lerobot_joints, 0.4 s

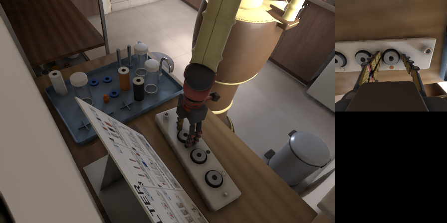R joints -30 36 39 82 1 23 37, 517 287 60, -1 0 -100, -12 -99 0, 67. Torso joints 375. Base. Camera 873 583 720, -42 -48 -77, -81 58 8
{"j1.pos": -30.3, "j2.pos": 36.4, "j3.pos": 38.5, "j4.pos": 81.9, "j5.pos": 0.5, "j6.pos": 23.2, "j7.pos": 37.0, "grip.pos": 51, "t1.pos": 375.1, "forward.pos": 0.0, "left.pos": 0.0, "turn_left.pos": 0.0}

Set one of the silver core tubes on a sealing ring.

{"j1.pos": -30.3, "j2.pos": 34.9, "j3.pos": 38.5, "j4.pos": 82.9, "j5.pos": 0.9, "j6.pos": 23.3, "j7.pos": 36.7, "grip.pos": 57, "t1.pos": 375.1, "forward.pos": 0.2, "left.pos": 0.0, "turn_left.pos": 0.0}
